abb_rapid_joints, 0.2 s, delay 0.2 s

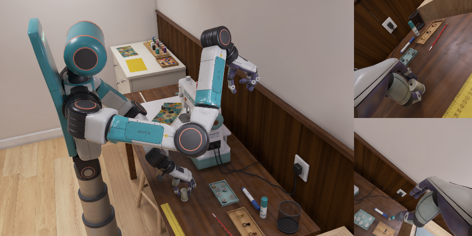R joints 79 35 -32 99 51 -114 34, 565 -220 542, 0 0 -100, 100 0 0, 44, tips 15 18 122, 23 77 123, 6 77 123, -9 31 78, -19 32 70. L joints 43 13 -92 101 4 -79 80, 370 -110 41, 0 0 -100, -97 26 0, 28, tips 15 -24 122, 24 -66 123, 6 -69 123, -8 -29 65, -17 -31 56. Torso joints 455. Camera 34 -1176 1057, 25 83 -50, 95 -32 -6
T_ROB_R: MoveAbsJ [78.7,35.5,-31.8,98.8,51.4,-113.6,34.0], vmax, fine, tool0;
T_ROB_R: g_MoveTo 43.7;
T_ROB_R: Set_thumb [15.2,18.4,122.1];
T_ROB_R: Set_index [23.5,77.1,123.1];
T_ROB_R: Set_middle [6.0,77.0,122.8];
T_ROB_R: Set_ring [-8.6,31.0,77.8];
T_ROB_R: Set_little [-18.6,32.0,70.3];
T_ROB_L: MoveAbsJ [43.3,13.5,-92.4,101.2,4.4,-78.8,80.1], vmax, fine, tool0;
T_ROB_L: g_MoveTo 28.4;
T_ROB_L: Set_thumb [15.1,-24.3,122.3];
T_ROB_L: Set_index [23.9,-66.5,123.4];
T_ROB_L: Set_middle [6.2,-68.9,122.9];
T_ROB_L: Set_ring [-7.5,-28.6,64.7];
T_ROB_L: Set_little [-17.0,-31.3,56.3];
Set_torso [454.6];

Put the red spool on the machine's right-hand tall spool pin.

T_ROB_R: g_MoveTo 43.9;
T_ROB_R: Set_thumb [15.3,18.2,122.1];
T_ROB_R: Set_index [23.5,77.3,123.1];
T_ROB_R: Set_middle [6.0,76.6,122.9];
T_ROB_R: Set_ring [-8.7,31.0,77.5];
T_ROB_R: Set_little [-18.1,32.5,71.5];
T_ROB_L: g_MoveTo 45.2;
T_ROB_L: Set_thumb [15.1,-17.6,122.3];
T_ROB_L: Set_index [23.9,-77.5,123.4];
T_ROB_L: Set_middle [6.3,-76.8,122.9];
T_ROB_L: Set_ring [-8.5,-29.5,70.3];
T_ROB_L: Set_little [-18.1,-32.0,68.5];
